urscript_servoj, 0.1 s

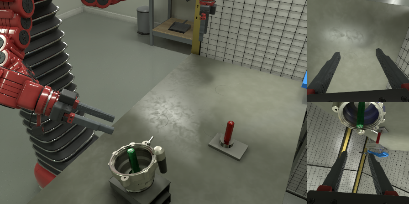R joints 70 18 -25 20 29 -36 -60, 697 -354 269, 74 48 -47, -61 77 -18, 46. L joints 54 36 -22 4 14 -40 8, 651 354 238, 0 0 -100, -21 98 0, 80. Torso joints 731. Camera 1054 -709 713, -42 67 -61, 85 53 -1
servoj([1.2141, 0.3118, -0.4403, 0.3430, 0.5042, -0.6350, -1.0387]) # right
rq_move(107) # right
servoj([0.9390, 0.6268, -0.3808, 0.0758, 0.2493, -0.6958, 0.1360]) # left
rq_move(0) # left
set_torso([0.731])

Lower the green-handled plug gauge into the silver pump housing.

servoj([1.2239, 0.3157, -0.4428, 0.3400, 0.5144, -0.6353, -1.0324]) # right
